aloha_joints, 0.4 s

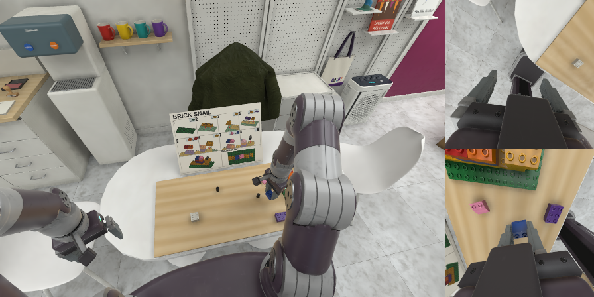R joints 23 31 26 109 0 13 52, 367 -321 81, 1 0 -100, -97 -25 0, 31. L joints 20 -10 24 134 0 32 0, 265 263 238, 0 0 -100, 34 -94 0, 94. Torso joints 675. Base. Camera 17 -20 819, 64 -17 -75, -25 -97 0
[0.349, -0.178, 0.412, 2.340, 0.002, 0.565, -0.007, 1.00, 0.408, 0.548, 0.457, 1.903, -0.001, 0.227, 0.916, 0.33, 0.675, 0.000, 0.000, 0.000]

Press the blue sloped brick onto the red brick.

[0.349, -0.179, 0.412, 2.341, 0.002, 0.565, -0.008, 1.00, 0.500, 0.589, 0.317, 1.720, 0.006, 0.516, 0.162, 0.23, 0.675, 0.000, 0.000, 0.000]
